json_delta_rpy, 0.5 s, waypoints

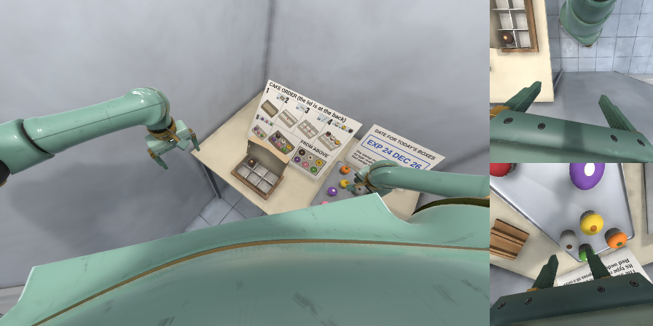R 226 -556 71, 10 -36 -93, 96 27 0, 52. L 412 140 246, -5 -2 -100, -42 91 0, 110. Base. Camera 85 -13 721, 47 -10 -87, -20 -98 0

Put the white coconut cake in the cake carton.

{"right": {"position": {"x": -0.5, "y": -0.2, "z": -28.8}, "rotation": {"roll": -0.1, "pitch": 0.0, "yaw": 0.1}}, "left": {"position": {"x": 0.1, "y": 0.0, "z": -0.1}}, "base": {"forward": -0.1, "left": 0.0, "turn_left": 0.0}}
